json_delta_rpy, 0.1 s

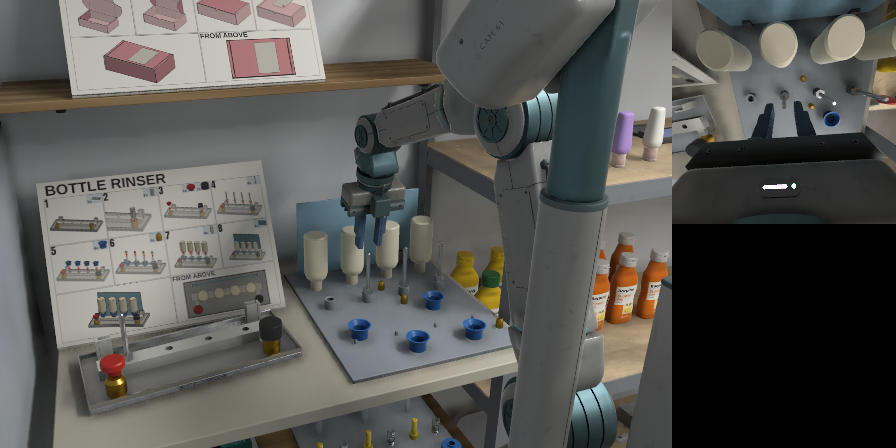R 568 44 141, 18 0 -98, 0 -100 0, 28. Base. Camera -456 497 633, 87 -33 -38, -35 -94 0

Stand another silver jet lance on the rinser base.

{"arm": {"position": {"x": 0.3, "y": 0.4, "z": -11.1}}}
